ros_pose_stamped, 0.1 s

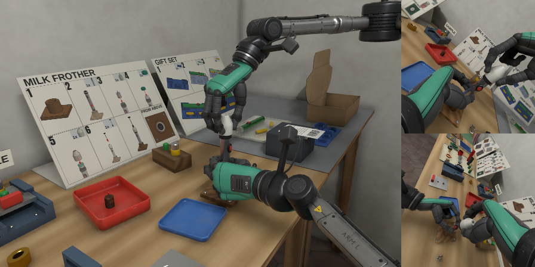R 530 30 170, 0 0 -100, 42 91 0, 22, tips 14 28 124, 24 63 125, 8 67 125, -10 43 56, -22 42 51. L 528 37 89, 63 -76 -17, -77 -64 0, 16, tips 14 -30 124, 20 -61 126, 6 -61 126, -10 -43 56, -22 -41 51. Base. Camera 196 570 383, 56 -75 -34, -81 -59 -2
right_pose: {position: {x: 0.5296, y: 0.0297, z: 0.1704}, orientation: {x: 0.214, y: 0.977, z: 0.002, w: 0.001}}
right_gripper: {position: 0.0223}
right_thumb: {thumb_x: 0.0141, thumb_y: 0.0280, thumb_z: 0.1243}
right_index: {index_x: 0.0244, index_y: 0.0634, index_z: 0.1250}
right_middle: {middle_x: 0.0077, middle_y: 0.0671, middle_z: 0.1255}
right_ring: {ring_x: -0.0105, ring_y: 0.0428, ring_z: 0.0562}
right_little: {little_x: -0.0219, little_y: 0.0418, little_z: 0.0507}
left_pose: {position: {x: 0.5285, y: 0.0370, z: 0.0894}, orientation: {x: 0.694, y: -0.324, z: 0.582, w: 0.273}}
left_gripper: {position: 0.0158}
left_thumb: {thumb_x: 0.0142, thumb_y: -0.0298, thumb_z: 0.1242}
left_index: {index_x: 0.0201, index_y: -0.0606, index_z: 0.1260}
left_middle: {middle_x: 0.0057, middle_y: -0.0607, middle_z: 0.1255}
left_ring: {ring_x: -0.0103, ring_y: -0.0432, ring_z: 0.0557}
left_little: {little_x: -0.0219, little_y: -0.0414, little_z: 0.0507}
base: {forward: 0.0000, left: 0.0000, turn_left: 0.000}

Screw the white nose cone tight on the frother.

right_pose: {position: {x: 0.5296, y: 0.0298, z: 0.1701}, orientation: {x: 0.303, y: 0.953, z: 0.002, w: 0.001}}
right_gripper: {position: 0.0078}
right_thumb: {thumb_x: 0.0188, thumb_y: 0.0638, thumb_z: 0.1084}
right_index: {index_x: 0.0211, index_y: 0.0461, index_z: 0.1183}
right_middle: {middle_x: 0.0054, middle_y: 0.0487, middle_z: 0.1174}
right_ring: {ring_x: -0.0107, ring_y: 0.0431, ring_z: 0.0561}
right_little: {little_x: -0.0215, little_y: 0.0418, little_z: 0.0506}
left_pose: {position: {x: 0.5283, y: 0.0373, z: 0.0892}, orientation: {x: 0.694, y: -0.324, z: 0.582, w: 0.272}}
left_gripper: {position: 0.0008}
left_thumb: {thumb_x: 0.0166, thumb_y: -0.0649, thumb_z: 0.1082}
left_index: {index_x: 0.0195, index_y: -0.0376, index_z: 0.1160}
left_middle: {middle_x: 0.0052, middle_y: -0.0448, middle_z: 0.1181}
left_ring: {ring_x: -0.0107, ring_y: -0.0426, ring_z: 0.0561}
left_little: {little_x: -0.0211, little_y: -0.0406, little_z: 0.0512}
